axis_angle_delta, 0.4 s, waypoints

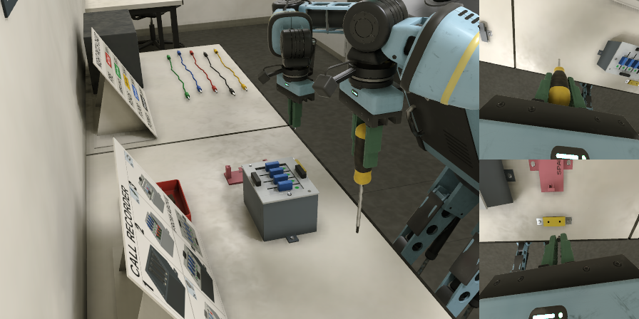R 361 -208 134, 0 0 -100, 21 -98 0, 8. L 435 313 312, -1 0 -100, 1 -100 0, 29. Base. Camera 794 965 702, -20 -85 -48, -97 25 -4

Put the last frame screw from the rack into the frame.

right position: 2.9 3.7 2.6; rotation: -0.43 0.90 -0.03 0.2; gripper: 0.6
left position: 0.0 0.0 0.0; gripper: 0.0
base: 0.0 0.0 0.0
